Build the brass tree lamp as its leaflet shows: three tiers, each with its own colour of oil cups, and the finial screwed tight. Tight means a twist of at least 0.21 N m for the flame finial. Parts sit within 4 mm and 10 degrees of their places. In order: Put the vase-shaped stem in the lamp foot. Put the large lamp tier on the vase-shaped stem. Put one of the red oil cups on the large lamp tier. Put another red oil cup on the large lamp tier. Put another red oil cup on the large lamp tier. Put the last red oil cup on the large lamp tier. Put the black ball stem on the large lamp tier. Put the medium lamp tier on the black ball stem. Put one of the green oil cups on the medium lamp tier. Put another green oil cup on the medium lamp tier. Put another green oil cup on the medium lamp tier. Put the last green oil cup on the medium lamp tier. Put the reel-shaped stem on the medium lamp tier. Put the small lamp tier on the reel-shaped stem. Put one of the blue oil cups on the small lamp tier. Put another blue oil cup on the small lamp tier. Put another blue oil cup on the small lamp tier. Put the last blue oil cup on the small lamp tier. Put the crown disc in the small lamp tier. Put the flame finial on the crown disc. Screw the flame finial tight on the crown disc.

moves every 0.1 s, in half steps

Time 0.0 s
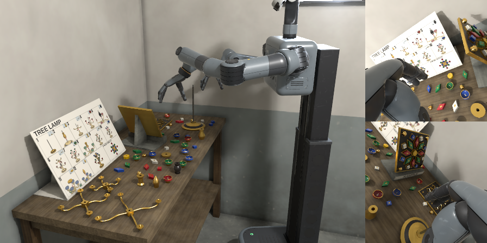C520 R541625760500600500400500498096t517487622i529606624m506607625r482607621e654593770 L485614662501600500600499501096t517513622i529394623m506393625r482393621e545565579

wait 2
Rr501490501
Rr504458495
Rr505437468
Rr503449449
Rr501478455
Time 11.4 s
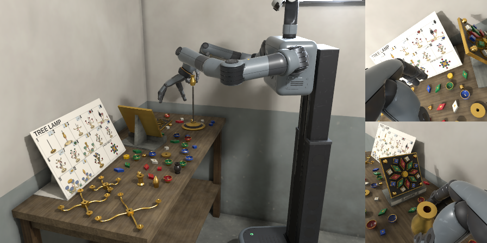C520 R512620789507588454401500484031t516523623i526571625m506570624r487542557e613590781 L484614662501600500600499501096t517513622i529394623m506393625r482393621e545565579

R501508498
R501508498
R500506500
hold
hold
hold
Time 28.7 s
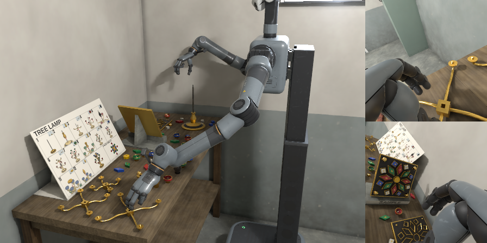C520 R498606790489599488410485460059t517509623i527584625m506584624r487540566e601600785 L448684540467593515542500591054t517488624i527418625m506418625r487459567e556600562

L478534500
L478542500t500498500i500503500m500503500
L483540503t500492500i499508500m500508500
L490534502t500488500i499512500m500512500
L496526500t500489500i499512500m500512500
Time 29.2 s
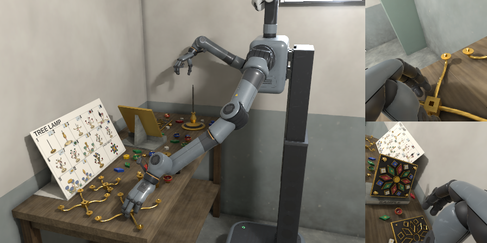C520 R497606790489599488410485460059t517509623i527584625m506584624r487540566e601600785 L443694541468593515542500591040t517481624i526426625m506425625r487460567e547607572

L500516500500500500500t500489500i499511500m500511500
L502510501t500501500i499506500m500505500
Lt500495498i500503499m500503499
Lt501483495i499508497m500508497r500500498
Lt503470490i499513496m500513495r500500497
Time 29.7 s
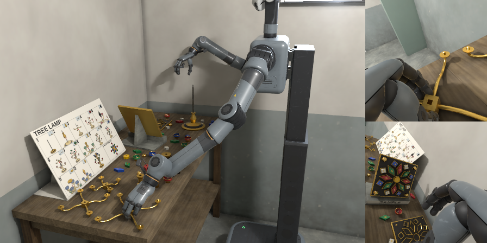C520 R498606790488599488410485460059t517509623i527584625m506584624r487540566e601600785 L442695540467593515542501591026t517476623i525435624m506432624r487460566e546608574

Lt503468489i499514495m500514495r500500497
Li499515495m500515495r500500497
Li499516495r500500497
Lt504470489r500500497
Lr500500497
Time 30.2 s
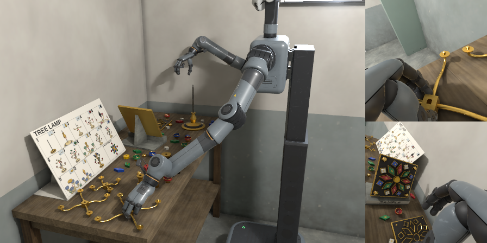C520 R498606790488599488410485460059t517509623i527584625m506584624r487540566e601600785 L442695541467593515542501591024t516474623i525435624m506433624r487460561e546608574

hold
R497502496 L504506502r500499497
R501512480500504500500 L502488501e508486480
R506524462500510500500 L501466503
R510536445500514500500 L493440519500510500500m500515494r500499499
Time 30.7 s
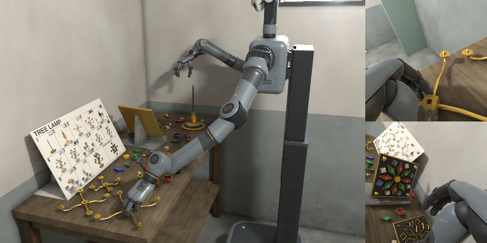C520 R498610784488599489408485464059t517509623i527584625m506584624r487540566e603603783 L442691541468594515543500590024t516474623i525435625m506433624r487459558e548606570

R514546429500518500500 L487426543500522500500
R515556418500520500500 L480420562500528500500
R515560413500522500500 L474422572502532501500r500499499
R514562411500524500500 L471426575503532499500e494448472
R512562410500522500500 L471426575501532498500e487448478
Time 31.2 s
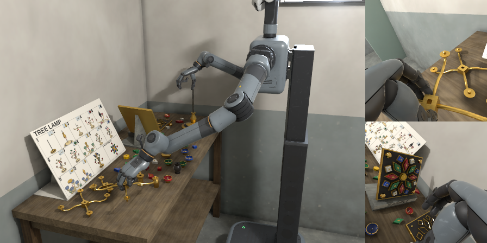C520 R501625761486599492402485484059t517509623i527584625m506584624r487540566e614614774 L436671559473594523565500576024t516474623i525435625m506433624r486458556e550594560

R512556416500520500500 L472424573500532500500e484450483
R511546429500518500500 L473424574500532500500e481452488
R510534449499512502500 L475424575500532500500e480454492
R507524465499508502500 L474424577500532500500e478456495
R505514482500504500500 L472424576500532500500
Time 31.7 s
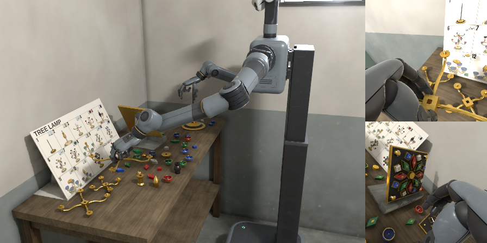C520 R503635746485599493401485497059t517509623i527584625m506584624r487540566e618622764 L429652579481594530585500553023t516474623i525435624m506433624r486457556e545582558

L472426576501532498500
L473426574503532499500
L473424574502532501500
L474426572500532500500
L473424574500530500500t506470489
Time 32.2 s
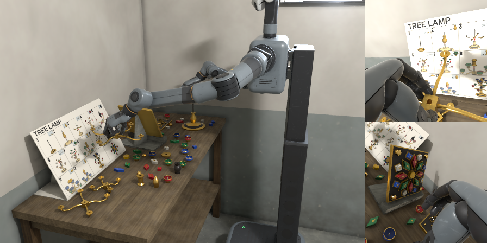C520 R503636746485599493401485497059t517509623i527584625m506584624r487540566e619622763 L422632600492593535597499525023t516474623i525435624m506433624r486457556e537574560

L473426574500530500500
R500500500 L473426574500532500500
L474426572500532500500
L474428572500530500500
L475434566500526500500
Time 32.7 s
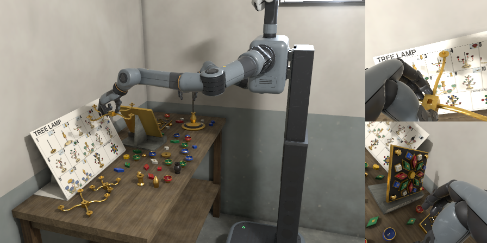C520 R503636746485599493401485497059t517509623i527584625m506584624r487540566e618622763 L415613620502593535600499496023t517474623i525435625m506434624r486457556e526572569

L480442557500524500500
L485456542500518500500
L490470529502512501500
L497482514502506501500
hold
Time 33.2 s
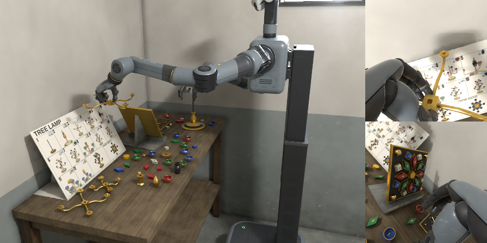C520 R503636746485599493401485497059t517509623i527584625m506584624r487540566e618622763 L412605629506593535599499484023t517474623i525435625m506434624r486457556e519570577

L501496498500500500500
hold
hold
L502498501
B499500495
B496500487
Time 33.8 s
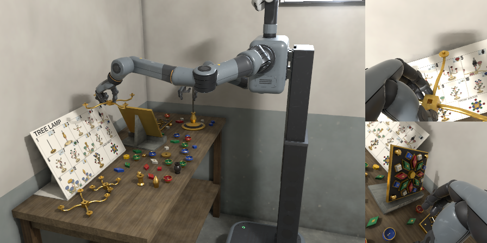C520 R503636746485599493401485497059t517509623i527584625m506584624r487540566e619622763 L412605629507593535599499483023t517474623i525435625m506434624r486457556e519570578

B492500476
R505498503 L504494505 B489500466
R507498504 B487501457
L504494505 B484501449
R504500502 L503496504 B482501443
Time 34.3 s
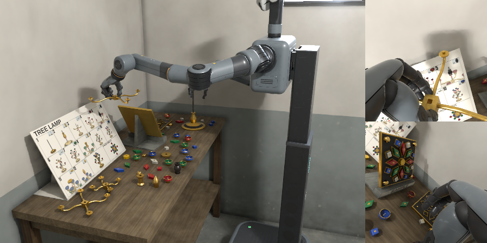C520 R521636758484599495402485510059t517509623i527584625m506584624r487540566e638622759 L415605655511593534595499470023t517474623i525435625m506434624r486457556e513570589

B479501437
L503496499 B478501431
R504498500 B476502426
R504498500500502500500 L504494502 B475502422
B474502421
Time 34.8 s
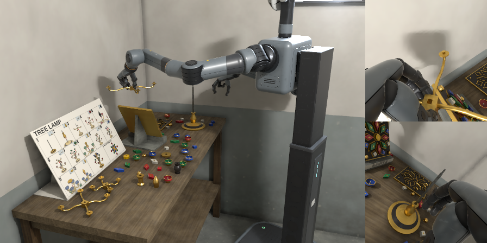C520 R561636774484599500408485536059t517509623i527584625m506584624r487540566e673622745 L430605703520593530584499446023t517474623i525435625m506434624r486457556e508570614

L503496499 B474502420
B474502420
B474502421
B474502424
B476502427
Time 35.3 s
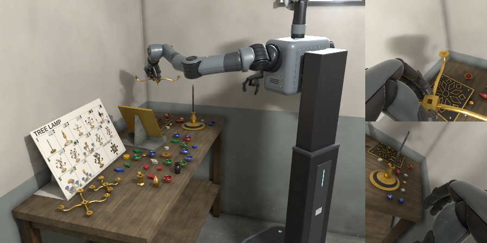C520 R608636779484599505423485562059t517509623i527584625m506584624r487540566e707622717 L463605750528593522564499423023t517474623i525435625m506434624r486457556e510570641

B478502431
B479502437
B481501444
L497498496 B484501452
B487501459
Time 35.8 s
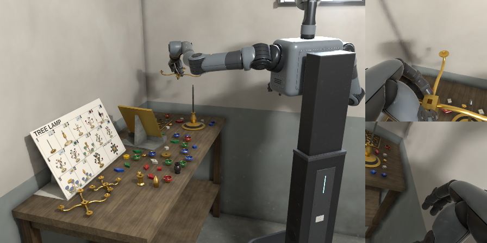C520 R644636773486599508440485578059t517509623i527584625m506584624r487540566e726622690 L496605778532593515545499411023t517474623i525435625m506434624r486457556e517570662

R498500499 L497498496 B489501466
R497500501 B492501476
L498498499 B495501486
R497500501500498500500 L496498498 B499501495
hold
